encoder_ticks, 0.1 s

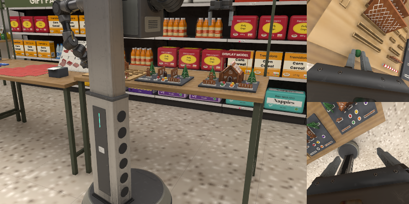R joints -30 140 34 126 -57 29 162, 422 -341 1245, 0 0 -100, 0 -100 0, 110. L joints 9 90 -100 114 41 -18 -72, 243 549 892, 61 -1 -79, 43 -84 34, 16. Torso joints 882. Base. Camera -988 -1056 1285, 73 62 -31, 65 -76 0
1710,3647,2429,3476,1399,2376,3892,110,2151,3073,911,3340,2513,1848,1228,16,882,0,0,2048

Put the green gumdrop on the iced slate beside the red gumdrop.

1710,3646,2429,3476,1399,2376,3892,110,2182,3106,950,3333,2370,1904,1380,8,882,0,0,2048
